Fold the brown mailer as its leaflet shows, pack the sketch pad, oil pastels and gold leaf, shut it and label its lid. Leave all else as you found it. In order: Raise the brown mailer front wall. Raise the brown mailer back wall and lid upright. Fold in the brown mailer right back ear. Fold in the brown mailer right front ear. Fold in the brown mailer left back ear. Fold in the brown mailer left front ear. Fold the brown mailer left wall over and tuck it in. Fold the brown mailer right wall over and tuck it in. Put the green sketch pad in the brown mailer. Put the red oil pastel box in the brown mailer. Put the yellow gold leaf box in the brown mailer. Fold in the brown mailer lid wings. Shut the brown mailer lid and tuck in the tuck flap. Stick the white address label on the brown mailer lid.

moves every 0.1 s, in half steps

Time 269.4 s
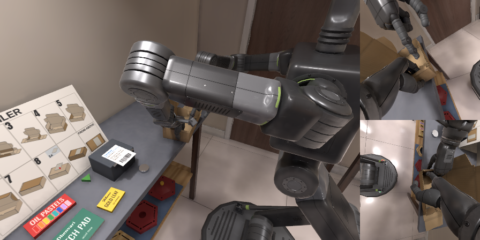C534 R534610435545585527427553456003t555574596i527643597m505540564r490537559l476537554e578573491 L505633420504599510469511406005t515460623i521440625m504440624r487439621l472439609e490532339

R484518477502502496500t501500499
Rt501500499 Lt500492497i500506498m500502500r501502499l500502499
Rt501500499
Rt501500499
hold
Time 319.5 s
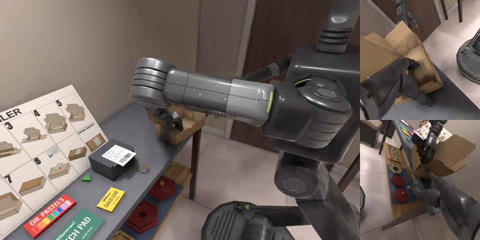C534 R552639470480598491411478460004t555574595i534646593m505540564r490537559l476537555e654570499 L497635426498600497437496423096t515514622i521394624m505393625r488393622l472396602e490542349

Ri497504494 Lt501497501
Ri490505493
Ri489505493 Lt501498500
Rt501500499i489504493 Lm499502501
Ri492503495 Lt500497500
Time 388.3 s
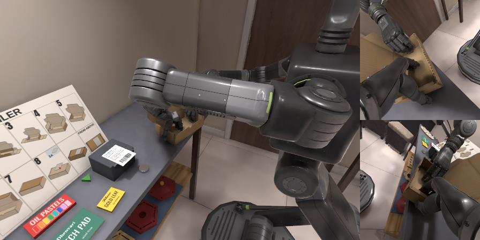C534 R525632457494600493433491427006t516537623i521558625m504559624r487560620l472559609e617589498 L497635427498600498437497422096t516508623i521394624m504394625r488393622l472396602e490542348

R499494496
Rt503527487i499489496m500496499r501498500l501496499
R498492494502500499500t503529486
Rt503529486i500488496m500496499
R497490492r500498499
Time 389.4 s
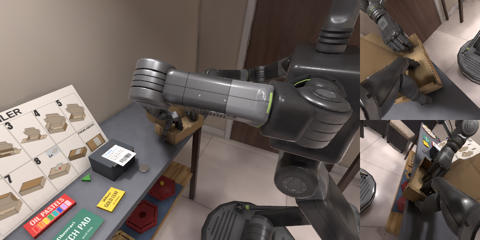C534 R525632457496600495433494426004t516538623i522557625m504558624r488558620l472558609e615589498 L497635427498600498437498422096t516509623i521394624m504394626r488393622l472396602e490542348

Lt500499500
hold
Rl501496499
Lm499497500
hold
hold
hold
Lm499496501
Rm501497499
hold
Rl502496499
hold
hold
Rt503530485
Lm499495500
Lt499499500
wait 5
Lt501500500m498495499
hold
hold
Lm499495500
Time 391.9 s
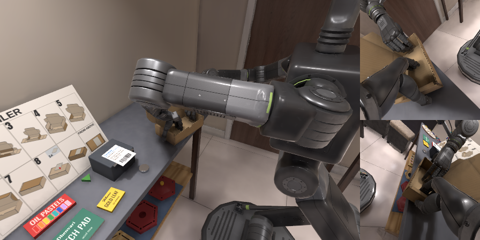C534 R525631457496600495433494426004t516538623i522557625m505558625r488558620l472558609e615589498 L497635426498600498437497422096t516508623i521394624m504394625r488393622l472396602e490542348

hold
hold
Lm499494500
hold
Lm499494501
hold
hold
Lt499503501
Lt499504500
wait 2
Lm498494499
Rl501495498
hold
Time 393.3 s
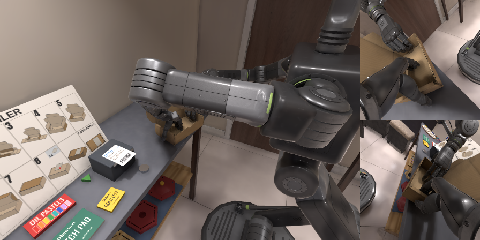C534 R525631457496600495433494426004t516538623i522557625m505558625r488558620l472557609e615589498 L497635426498600498437497422096t515512623i521394624m504394625r488393622l472396602e490542348

Rt504530485i498489496m500498500
Rl502496499
Rm500498499 Lt500499500
hold
R496496495 Lt501498500
R496498495 Lt500500501m499494499
R498502494 Lt500501500
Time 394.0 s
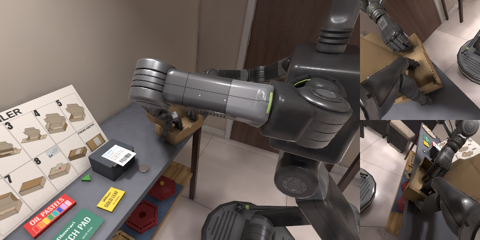C534 R525632457496600495433494426004t516538623i521557625m504558625r488558620l472557609e615589498 L497635426498600498437497422096t515512623i521394624m503393625r488393622l472396602e490542348

R499504496 Lt500501500
R499506496
R500506497 Lm500497500
R500506497r500498499 Lm500498500
R500510497t503529485 Lm500499500
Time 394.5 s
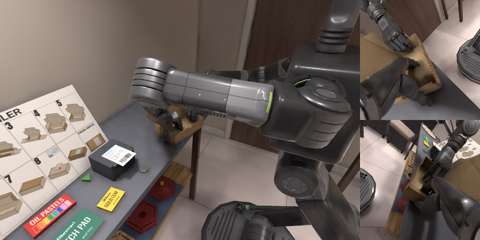C534 R525633457495600495433493426004t516539623i521557625m504558625r488558620l472557609e616589498 L497635426497600497437496422096t515513622i521394624m503390624r488393622l472396602e490542349

Lt500498500m501500501
R500510497
Rl501496498 Lm501501501
Lt501497501m501501501
Lm501502501
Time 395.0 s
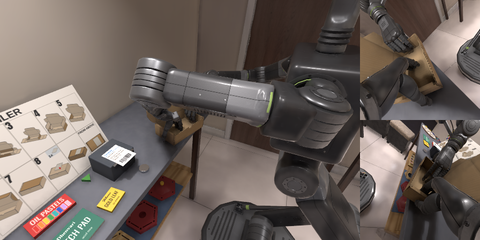C534 R525633457495600495433493426004t516539623i521557625m504558625r488558620l472557609e616590498 L497635426497600497437496422096t515511623i521394624m503391625r488393622l472396602e490542349

Lt501496501m502502501
Lm502503501
hold
Lm502504501
hold
Lm502504501
Lm502505501
hold
Lm502506501
hold
hold
Lm501506501
Lt500498501
hold
hold
Lt500498500
Lm500506502
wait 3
Lm500505501
hold
Lt501499500
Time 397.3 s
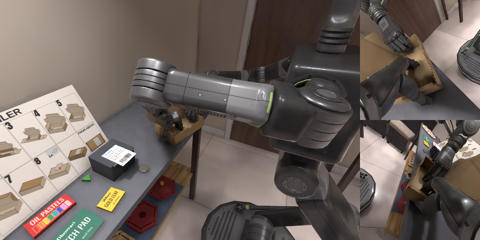C534 R525633457495600495433493426004t516539623i521557625m504558625r488558620l472557609e616590498 L497635427498600498437497422096t516509622i521394624m504394625r488393622l472396602e490542349

hold
hold
hold
hold
Lm500504501
hold
Lm499504501
hold
hold
hold
hold
Lm500504501
hold
hold
hold
hold
Rt502528486i500488495l501497499
Lm500503501
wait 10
Lm500503500
hold
hold
hold
Lm500503501
hold
hold
Lm500503502
hold
hold
hold
hold
hold
hold
hold
R500508497t502526488i499490496m500498500 L500496497
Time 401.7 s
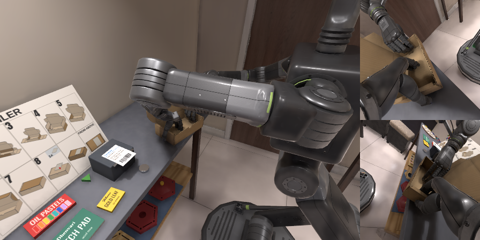C534 R525633457495600495433493426004t516539623i522557625m504558625r488558620l472558609e616590498 L497635427498600498437497422096t516509622i521394624m504394626r488393622l472396602e490542349

R500506497t501523490i499492497m499499500r500499500 L500486497
R500504497t501521491i499493497 L500468497m500502500
R500502497t500519492m500499500e500494503 L502454499498498501500m500499499
R502500496t500517493 L503448498502496499500m500498499
R503498498t500515493 L505448496503494498500t499503501m500498499
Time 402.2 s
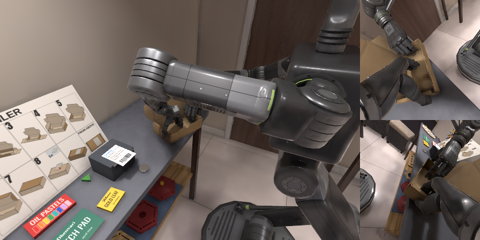C534 R524633457495600495433493426004t516541622i521560625m504560626r488558620l472557608e616589498 L497629426497600496437495422096t516508623i521394624m504395626r488393622l472396602e491536348

R503498498t499515494m500498499 L503450498505494496500
Rt499514494 L504450499505494496500t499503500m500499500
Ri500490497 L504460499t500501500
L503468498503494498500
R498498501500498500500l500499500 L508482497502490499500
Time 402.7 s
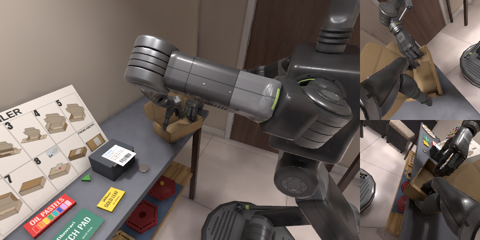C534 R525633457496600495433493426004t516540623i522560625m504559626r488558620l472556608e616589498 L498618427500600500441499419096t515512623i521394624m504393625r488393622l472396602e491530344

R495498504500494500500i499491497 L513490498502484499500
R491498504501490502500 L523494501502478499500
R487498507501488502500t499513495l501498500 L531496502502470499500
R486498508500488500500 L535492504503466500500
R483498510500488500500t499514495i499490497m500498499 L535494504503464500500
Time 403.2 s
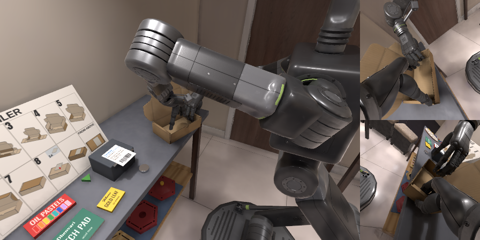C534 R522633458496600494438493422004t516540623i522560625m504559626r488558620l472556609e613589498 L503617427500600501458501409096t515512623i521394624m504393625r488393622l472396602e493522344

R483498510500488500500 L535494504503466500500
R483498507500486500500 L537494503502466499500
R486498508500486500500 L535492504502466499500
R486498505501486502500 L534490505502466499500
R489498505501490502500 L529492506503470500500e535462539
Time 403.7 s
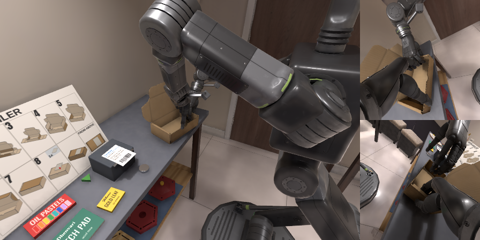C534 R519633460496600494447493415004t516541623i521561626m504559626r488558620l472555609e607589496 L511615429501600503486503401096t515512623i521394624m504393625r488393622l472396602e501510352

R491498504500492500500 L527494503501474502500e523478525
R492498503502492499500 L522498499500478500500
R489498505502490499500 L524496500500476500500
R489496508500488500500t498514494i500489496m500497499r500500501l499498499 L528494502502470499500
R487496509500488500500 L534492503503466500500
